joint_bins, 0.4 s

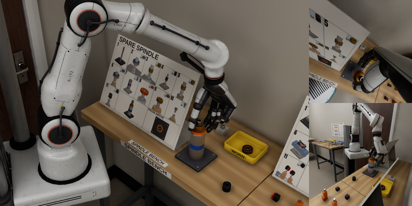R joints 2 12 109 -12 60 -44, 530 4 135, -44 -19 -88, 80 35 -48, 67, tips 21 22 177, 34 109 178, 9 110 178, -14 57 93, -30 56 85. Torso joints 579. Base. Camera 23 -1036 1078, 25 76 -60, 95 -31 1

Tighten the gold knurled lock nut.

122 135 119 126 130 134 107 128 129 128 128 128 128 128 128 128 128 128 128 128 128 128 128 128 128 128
